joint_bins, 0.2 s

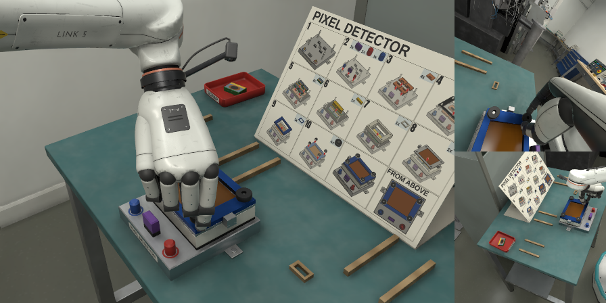R joints 0 2 106 -68 116 90, 455 -124 96, 0 -1 -100, -57 -82 0, 10, tips 22 45 176, 22 87 178, 9 64 89, -14 61 79, -31 60 72. Torso joints 355. Base. Camera 68 -517 611, 61 52 -59, 64 -77 -2

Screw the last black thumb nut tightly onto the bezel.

128 128 128 128 128 128 0 128 128 128 128 128 128 128 128 128 128 128 128 128 128 128 128 128 128 128
